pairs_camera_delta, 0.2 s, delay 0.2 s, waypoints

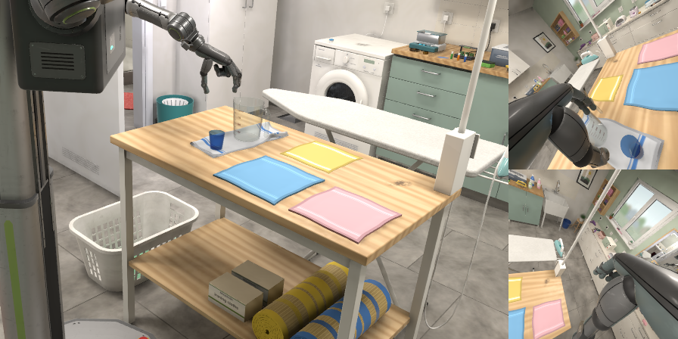R 248 -651 1308, -8 91 40, 99 4 9, 114, tips 18 -13 147, 25 124 148, 5 125 149, -15 125 145, -33 123 122. L -118 -284 1938, 5 90 43, -100 8 -4, 80, tips 17 -7 148, 28 -105 149, 7 -105 149, -12 -48 78, -25 -47 71. Camera 1618, 7 -91 -41

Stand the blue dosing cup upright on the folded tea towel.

R: position x=+0 y=+0 z=+0 rotation rx=+0.1 ry=+0.0 rz=+0.0 | L: position x=+19 y=-54 z=+15 rotation rx=+1.3 ry=-14.1 rz=-10.8 grip=-1 thumb thumb_x=+0 thumb_y=+0 thumb_z=+0 index index_x=+0 index_y=+0 index_z=+0 middle middle_x=+0 middle_y=-1 middle_z=+0 ring ring_x=+0 ring_y=+0 ring_z=+0 little little_x=+0 little_y=+0 little_z=+0
